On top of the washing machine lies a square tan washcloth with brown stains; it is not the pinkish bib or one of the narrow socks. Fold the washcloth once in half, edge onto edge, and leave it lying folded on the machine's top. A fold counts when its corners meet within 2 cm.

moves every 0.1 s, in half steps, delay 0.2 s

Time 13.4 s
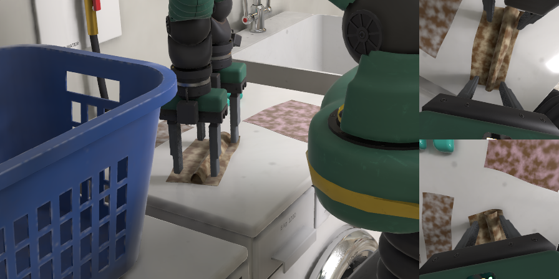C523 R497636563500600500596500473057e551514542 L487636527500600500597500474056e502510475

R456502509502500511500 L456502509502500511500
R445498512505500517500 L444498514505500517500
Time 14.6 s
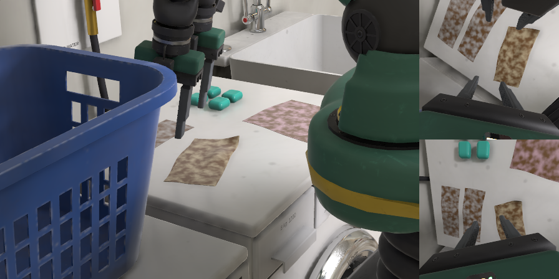C523 R484612566485599504595516474057e557501539 L474612531485599504595516475056e508496468

R508486495498500495500 L510486495
R501498498 L503498499499500497500
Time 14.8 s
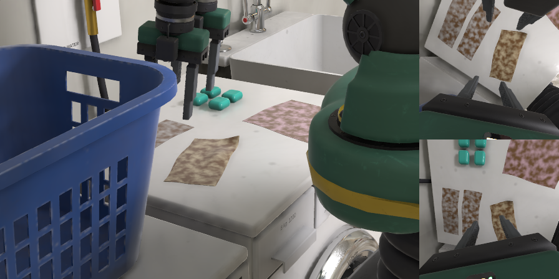C523 R488605565489599504596511474057e559498538 L478605529489599503596511475056e508493466

hold
L501498498
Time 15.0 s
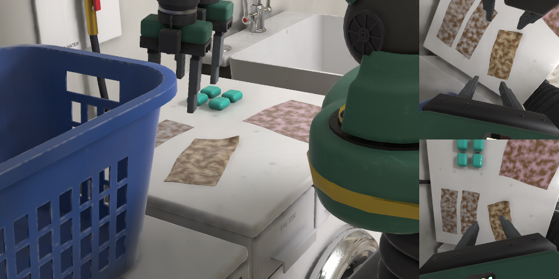C523 R488605565490599503596510473057e558499538 L478605529490599503596510474056e508493466

hold
hold
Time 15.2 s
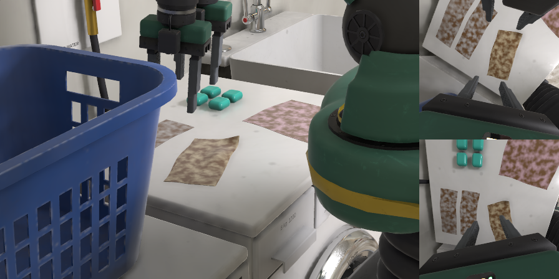C523 R488605565490600503596510473057e558499538 L478605529490600503596510474056e508493466

hold
hold
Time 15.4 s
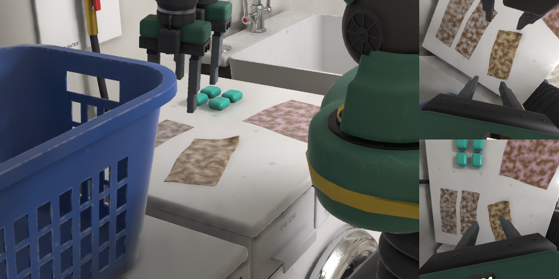C523 R488605565490600503596510474057e558499538 L478605529490600503596510474056e508493466

hold
hold
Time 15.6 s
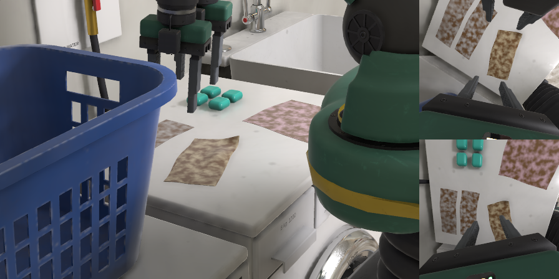C523 R488605565490600503596510474057e558499538 L478605529490600503596510474056e508493466

hold
hold
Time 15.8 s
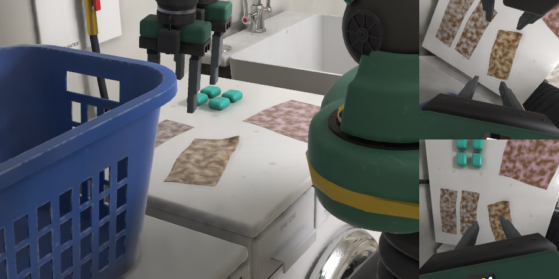C523 R488605565490600503596510474057e558499538 L478605529490600503596510474056e508493466

hold
hold
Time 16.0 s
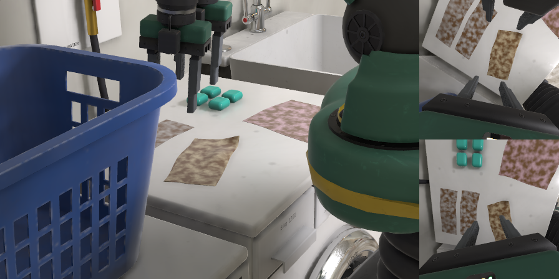C523 R488605565490600503596510474057e558499538 L478605529490600503596510474056e508493466

hold
hold
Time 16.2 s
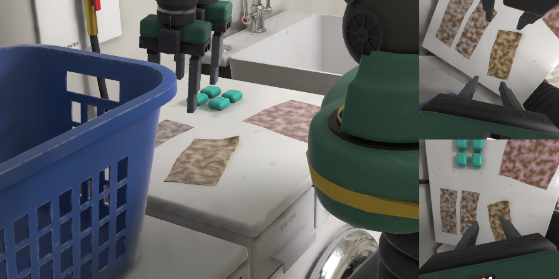C523 R488605565490600503596510474057e558499538 L478605529490600503596510474056e508493466

done
